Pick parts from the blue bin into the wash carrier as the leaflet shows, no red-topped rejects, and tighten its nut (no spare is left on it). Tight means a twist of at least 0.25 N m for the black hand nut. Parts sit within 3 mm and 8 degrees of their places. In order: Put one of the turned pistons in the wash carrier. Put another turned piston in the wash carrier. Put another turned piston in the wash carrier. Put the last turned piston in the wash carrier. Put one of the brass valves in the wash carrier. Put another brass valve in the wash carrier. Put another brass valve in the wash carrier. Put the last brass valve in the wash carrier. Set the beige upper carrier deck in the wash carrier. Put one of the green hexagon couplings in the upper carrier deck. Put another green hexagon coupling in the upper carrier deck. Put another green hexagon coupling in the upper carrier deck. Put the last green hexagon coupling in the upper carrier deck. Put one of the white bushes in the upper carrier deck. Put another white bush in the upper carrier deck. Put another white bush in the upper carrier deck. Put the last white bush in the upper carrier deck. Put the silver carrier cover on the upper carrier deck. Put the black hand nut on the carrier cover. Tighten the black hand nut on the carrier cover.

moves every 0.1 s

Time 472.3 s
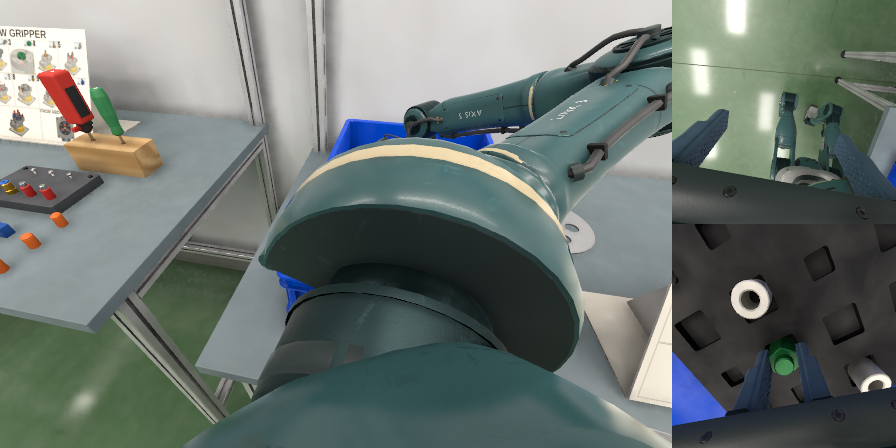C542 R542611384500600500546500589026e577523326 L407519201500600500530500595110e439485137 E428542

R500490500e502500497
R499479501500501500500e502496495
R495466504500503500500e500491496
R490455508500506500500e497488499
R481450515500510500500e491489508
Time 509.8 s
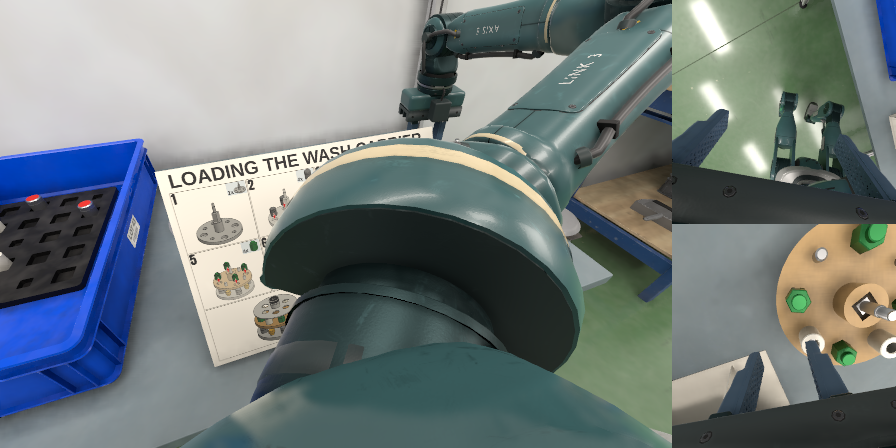C542 R544579396500600500597500523046e571509327 L407519201500600500530500595110e439485137 E428542

R447498509500495500500
R456500508500495500500
R468500506e489507516
R482500503500498500500e495506509
R493500501
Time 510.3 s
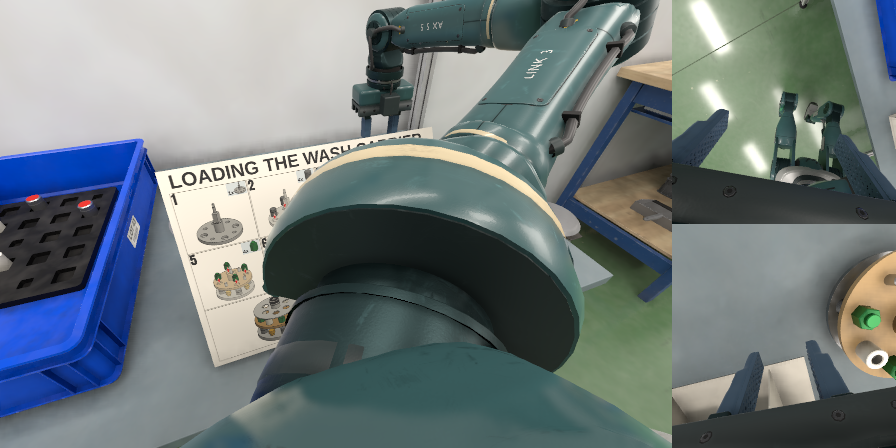C542 R524578399501600500595499530046e563510337 L407519201500600500531500595110e439485137 E428542

hold
hold
hold
hold
R501500501
hold
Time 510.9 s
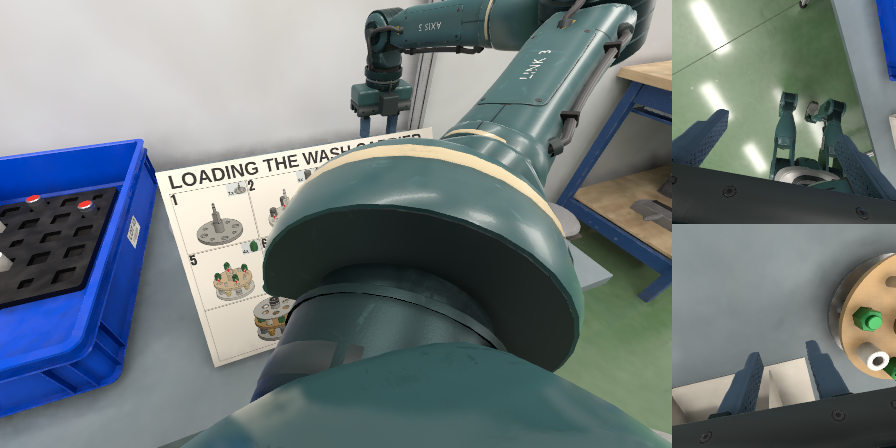C542 R524578400501600500595499530046e563510337 L407519201500600500530500595110e439485137 E428542

hold
hold
B502500503
B510503512
B522507526
B534512539
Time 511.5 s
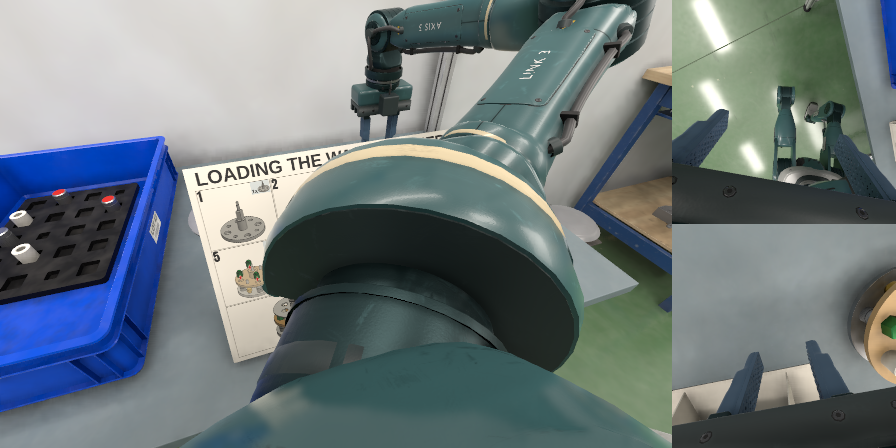C542 R523578400500600500595500530046e566510336 L407519201499600500530500595110e439485138 E428542

B544515550
B551518559
B556520565
B559522569
B559522569
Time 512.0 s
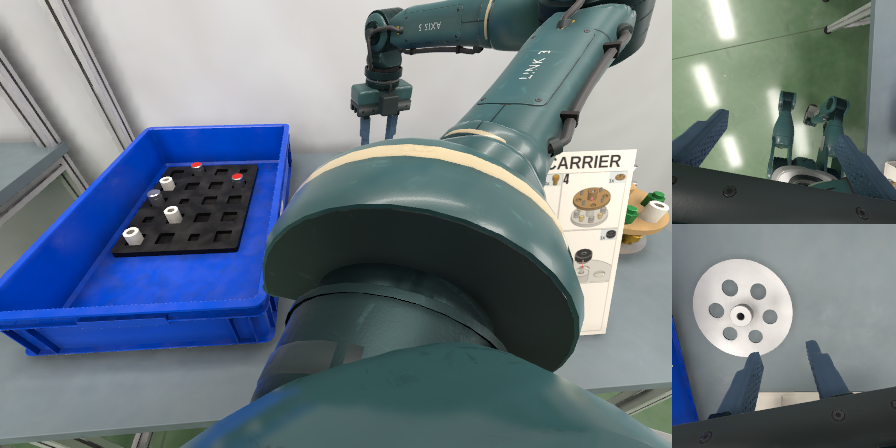C542 R524578400501600500595499530046e570510336 L407519201500600500530500595110e441485138 E428542

B557521566
B553520562
B547517555
B538514545
B528510534
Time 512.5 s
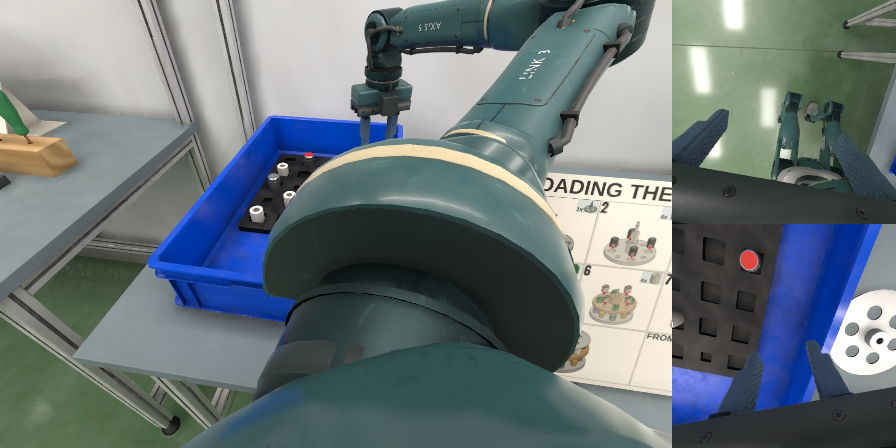C542 R524578400501600500595499530046e567510337 L407519201500600501530499595110e440485138 E428542

B517506521
hold
hold
hold
hold
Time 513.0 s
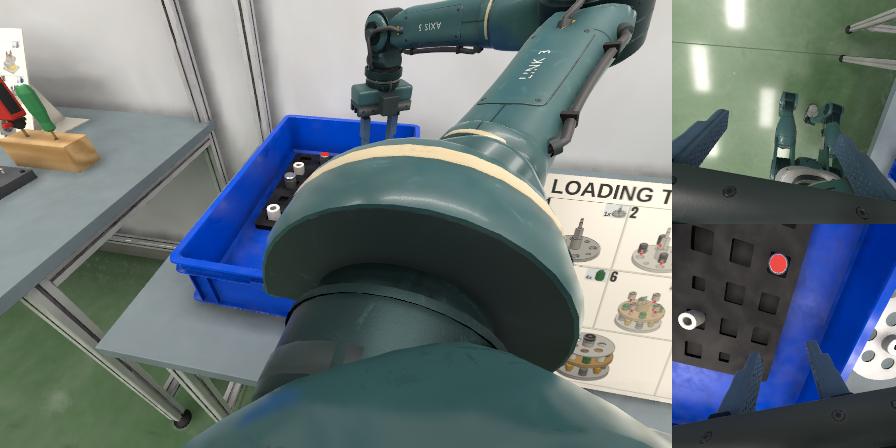C542 R523578400501600500595499530046e563510337 L407519201500600500530500595110e439485137 E428542

hold
hold
hold
R489502500500499500500
R476505499500497500500
R459510499500495500500
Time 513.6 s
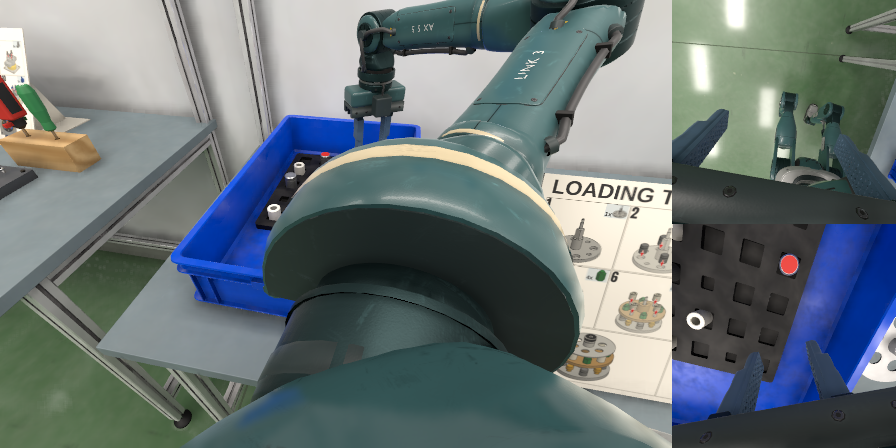C542 R519579399501600500595499532046e561511339 L407519201500600500530500595110e439485137 E428542

R444514499500494500500
R436519499500494500500
R438523499500494501500
R453530499500495501500
R469536499500496501500
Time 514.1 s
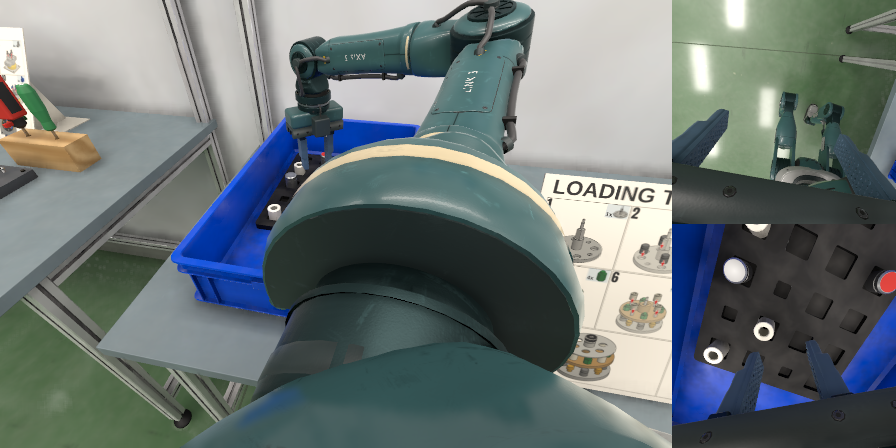C542 R488591399501600499591499542046e546522353 L407519201500600500530500595110e439485137 E428542

R484534499
R494527500
R499515500
R500505500
hold
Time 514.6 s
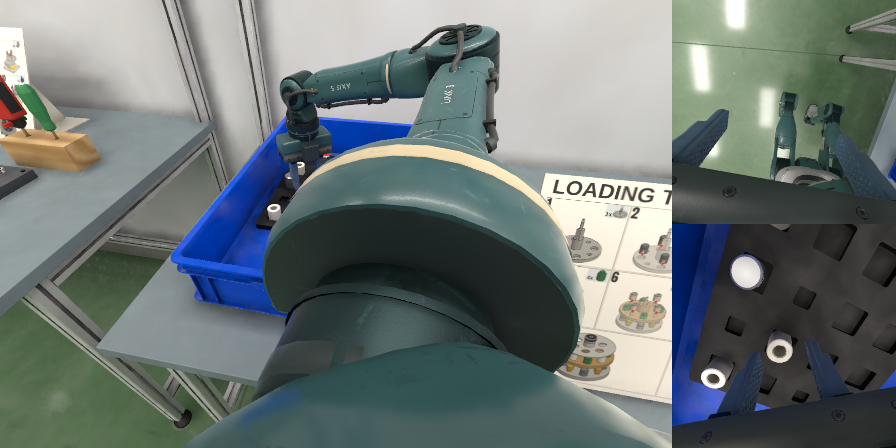C542 R484603399500600500590500544046e542527356 L407519201500600500530500595110e439485137 E428542

hold
R498508497
R497516494
R498520495
R499519498500500500460
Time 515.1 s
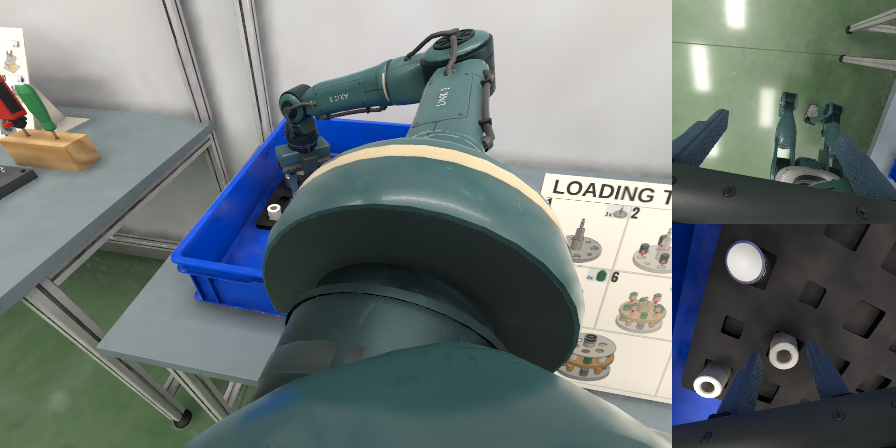C542 R483609397500600500590500544044e541528357 L407519201500600500530500595110e439485137 E428542

R500512500500500500460
R500504500500500500461
R500500500
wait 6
R499500500
hold
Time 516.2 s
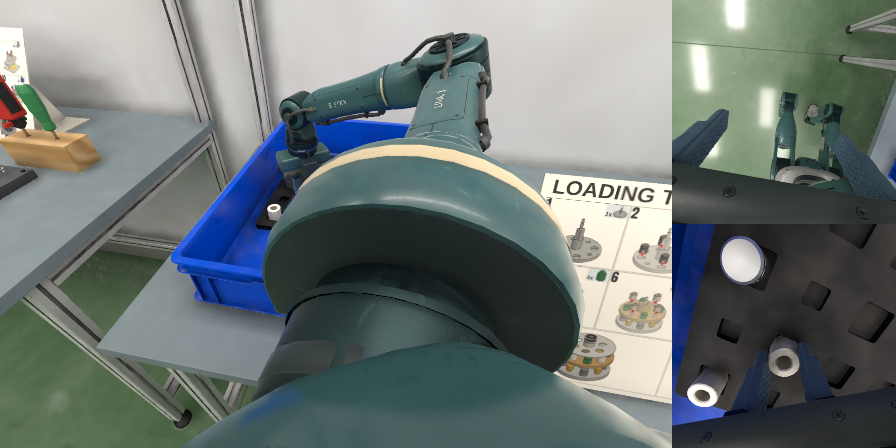C542 R483611397501600499590500544028e541530357 L407519201500600500530500595110e439485137 E428542

hold
R500490500
R502478501500501500500
R508463504500503500500e511490494
R515453508500506500500
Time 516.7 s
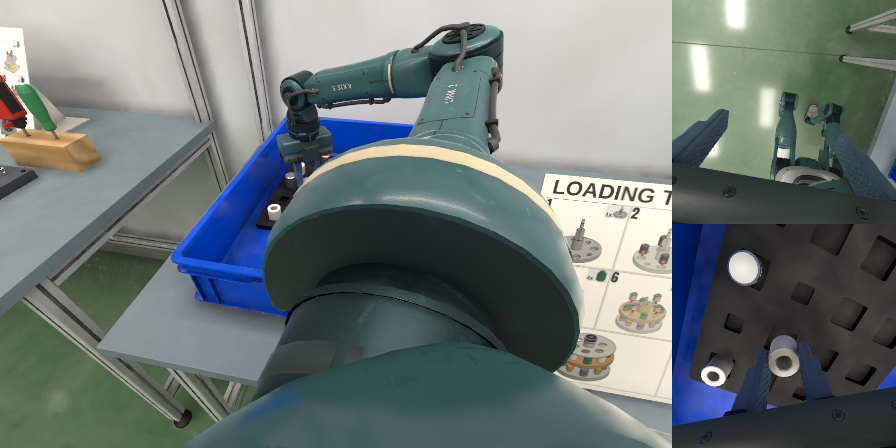C542 R485600398500600500591500541028e543527356 L407519201500600500530500595110e439485137 E428542

R527449514500511500500
R537451519500515500500
R541456521500517500500
R540462520500516500500
R531472515500513500500
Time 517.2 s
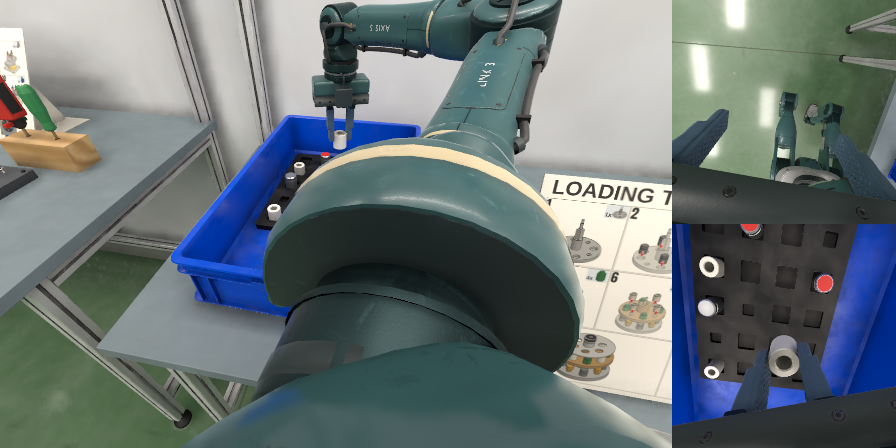C542 R505575408499600500599501514028e551517349 L407519201500600500530500595110e439485137 E428542

R520482510500509499500
R510491505
hold
R500500500500500500500
hold
B499500499
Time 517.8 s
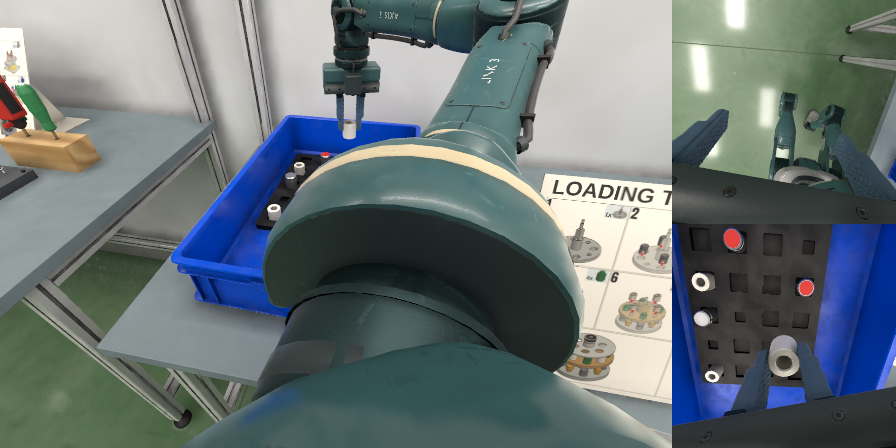C542 R509572410500600499600500509028e551515348 L407519201500600500530500595110e439485137 E428542

B494498494
B484494484
B473490471
B462487460
B454485452
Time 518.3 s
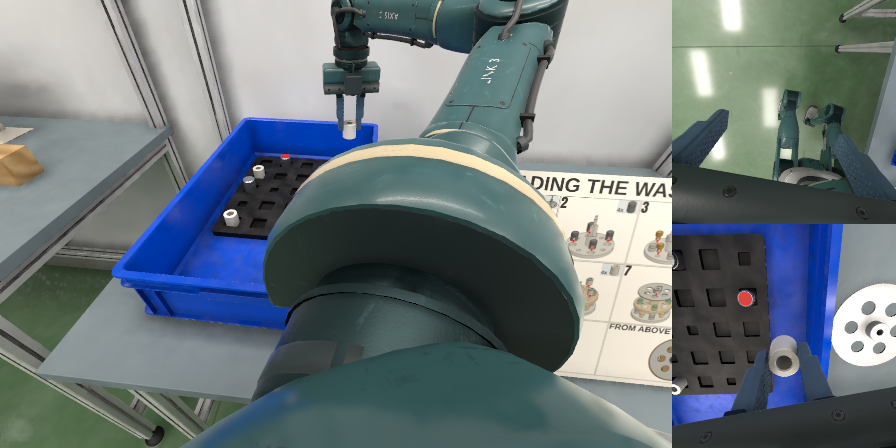C542 R509572410500600499600500509028e547515349 L407520201500600500531500595110e438485135 E428542

B447483444
B442482439
B438481436
B438481435
B441482437
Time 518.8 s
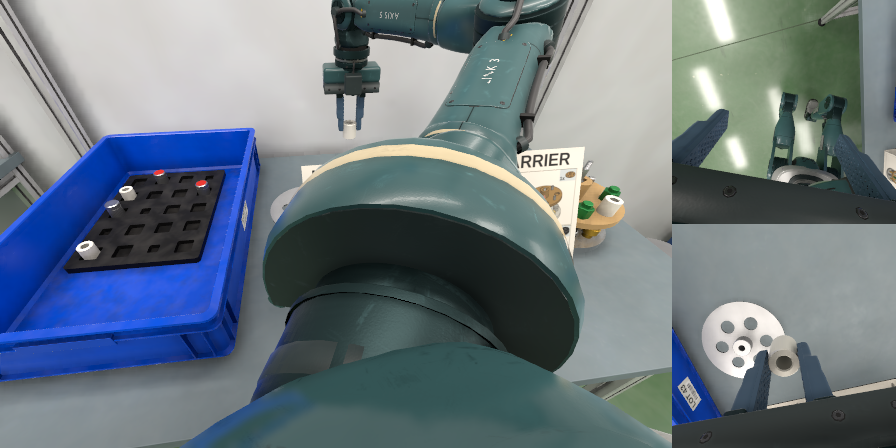C542 R509572410500600499600500509028e545515349 L407519201500600500530500595110e438485135 E428542

B444483441
B450485448
B458487456
B468489465
B478492476
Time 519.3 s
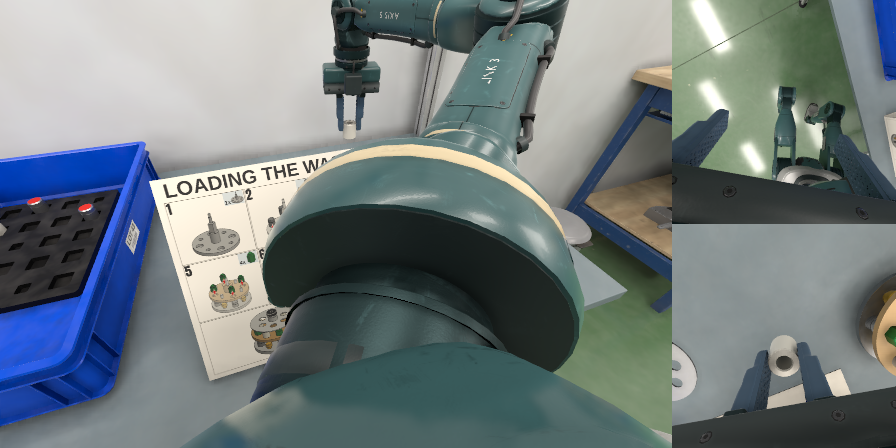C542 R508572410500600499600500509028e549515349 L407519201500600500530500595110e438485136 E428542

B489496488
hold
hold
hold
hold
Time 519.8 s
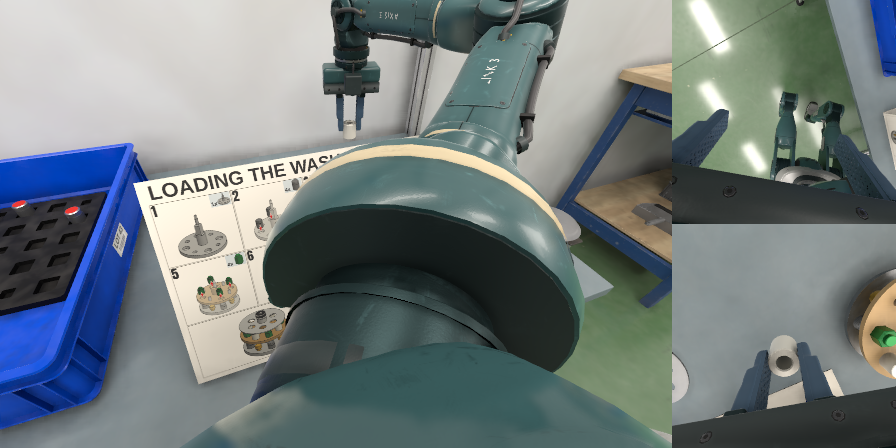C542 R509572410500600499600500509028e552515348 L407519201500600500530500595110e439485137 E428542

hold
hold
R501500500
R509502500500502500500
R519505501500505500500
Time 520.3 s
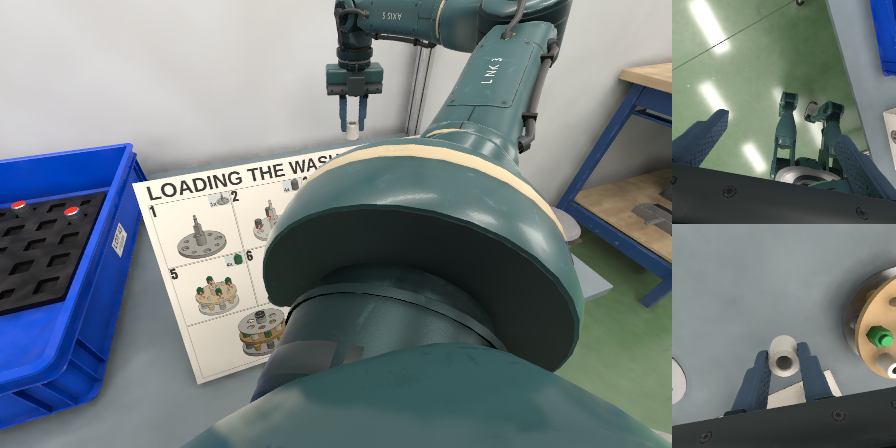C542 R511573410500600499600500507028e552515348 L407519201500600500530500595110e439485137 E428542

R533510502500509500500
R547513503500512500500
R557515503500514500500
R560516503500516500500
R558516503500515499500
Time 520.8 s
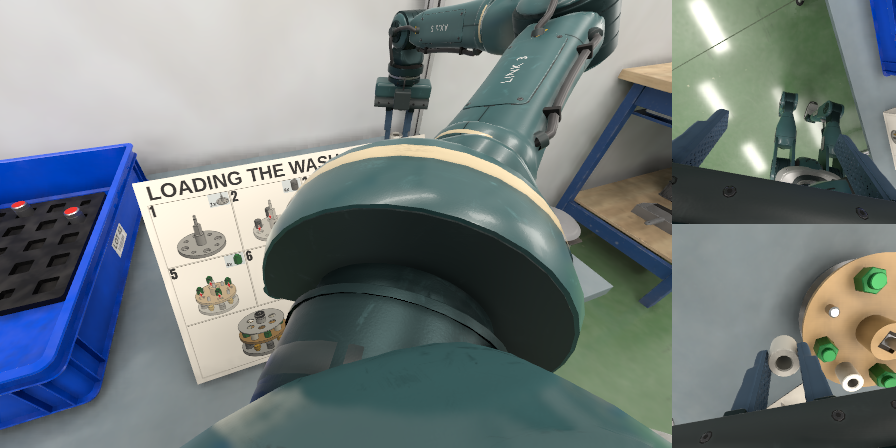C542 R539581412500600499598500481028e560513341 L407519201500600500530500595110e439485137 E428542

R553515503501514499500e512507493
R539511503501510499500
R526507502500506499500
R512503500500503500500
R503501500500501500500
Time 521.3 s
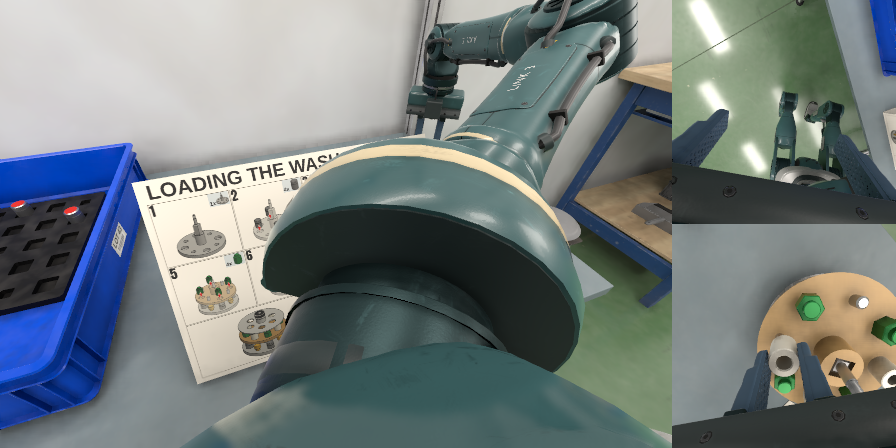C542 R555585412500600500595500468028e564516339 L407519201500600500530500595110e439485137 E428542

hold
hold
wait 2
R499500500
hold
R499500500
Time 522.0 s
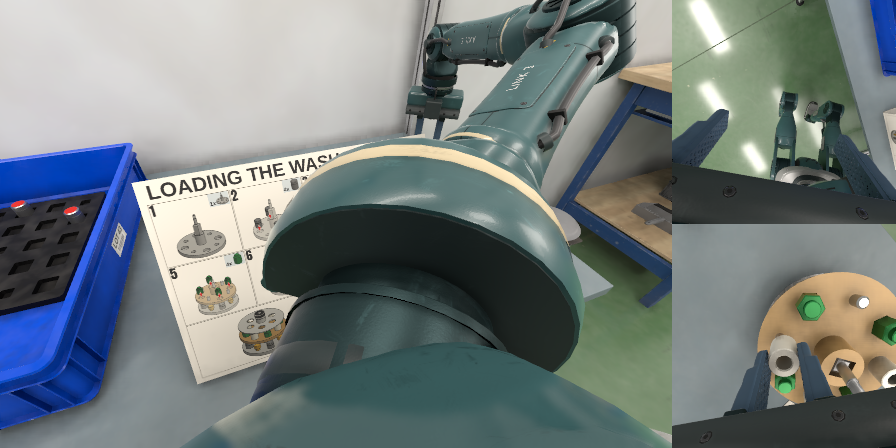C542 R554585413501600500595499468028e564516339 L407519201500600500530500595110e439485137 E428542

hold
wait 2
R498502501
R497505501500500501500
R498508501
R499509500
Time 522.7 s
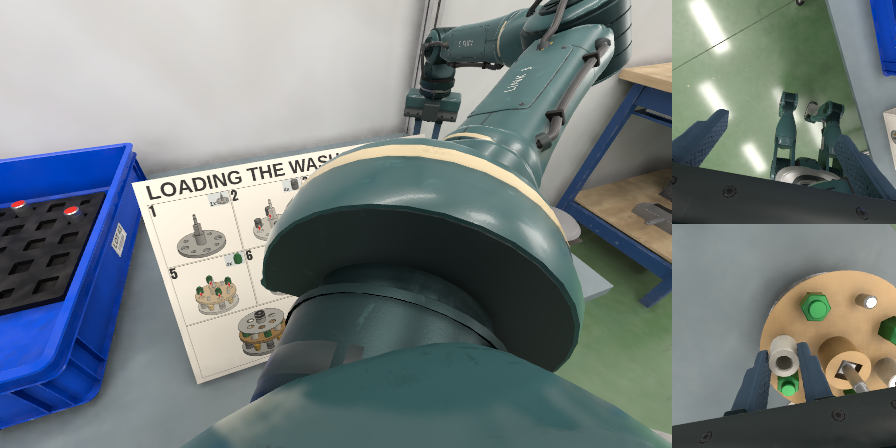C542 R553587413500600500595500468028e563516340 L407519201500600500530500595110e439485137 E428542

R499509500
R500510500
R500510500
R500509500
R500506499
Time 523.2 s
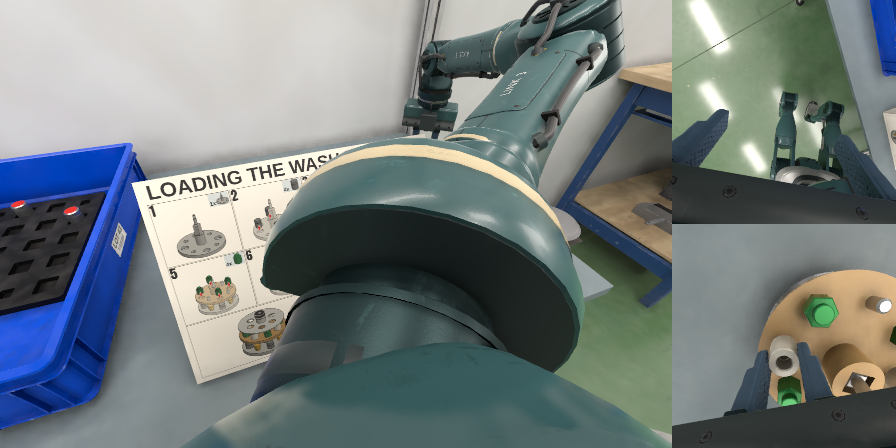C542 R553592413500600500595500468028e563518341 L407519201500600500530500595110e439485137 E428542

hold
hold
hold
R500501500499500500511
hold
hold
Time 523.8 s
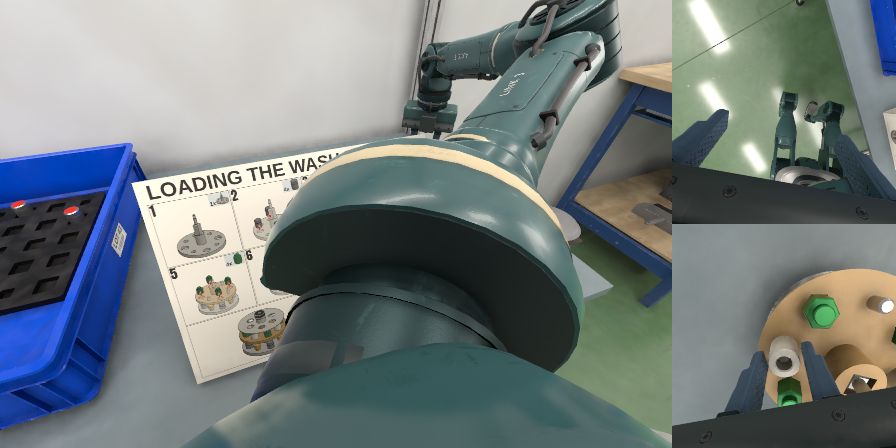C542 R553593413500600499595500468039e563518341 L407519201500600500530500595110e439485137 E428542

hold
R499495500
R499488500
R495478498500498500500
R486469496501494500500
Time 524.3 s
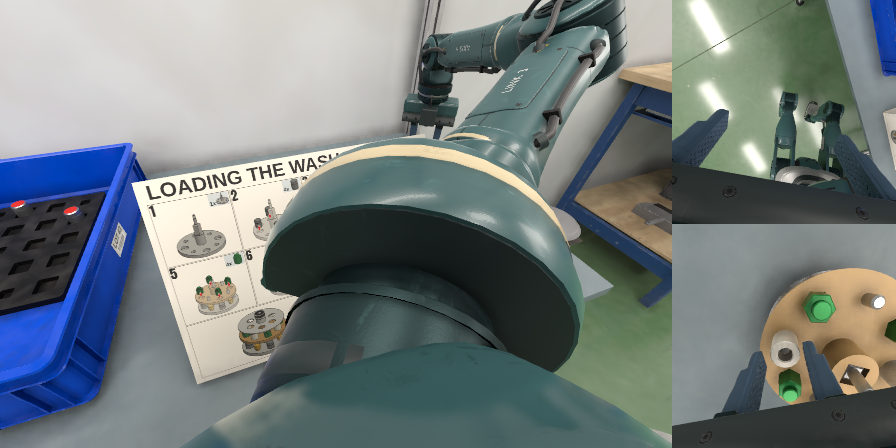C542 R552588413500600499595500469039e563516340 L407519201500600500530500595110e439485137 E428542

R474471492500489500507
R460480488500484500500
R449490486500479500500e498495500
R444497484500477500500e496500504
R444501483500477500500e493502508
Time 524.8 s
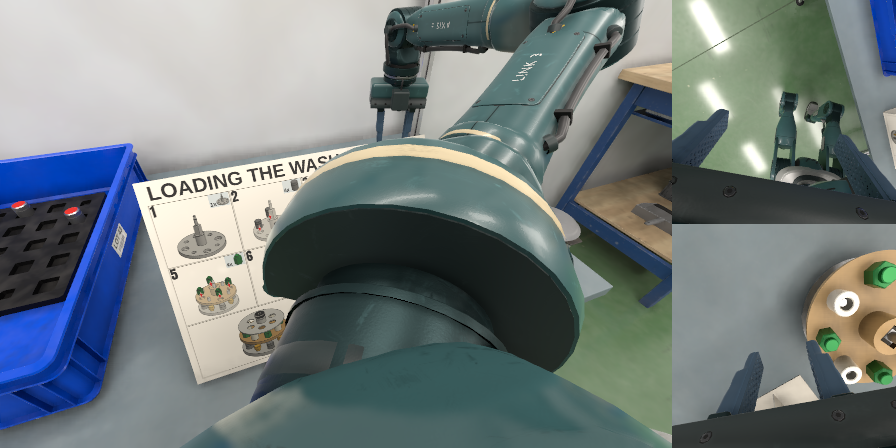C542 R529578406500600500600500501046e562512339 L407519201500600500530500595110e439485137 E428542

R447501484500478500500
R457500487500482500500
R470500491500488500500
R483500495500493500500
hold
